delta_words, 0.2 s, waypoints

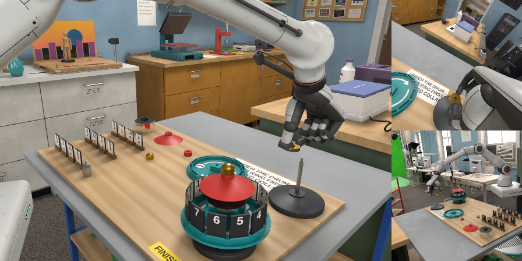R 254 314 737, -18 98 3, 75 11 65, 14, tips 24 40 155, 25 88 156, 9 64 89, -14 61 79, -31 60 72. Base. Camera 465, 1 34 94, 100 -2 0

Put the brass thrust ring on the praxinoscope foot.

R right 16 up 7 near 24 ccw 1 close 14t501507497i501494498m500500501r500500500l501500500 B500500500
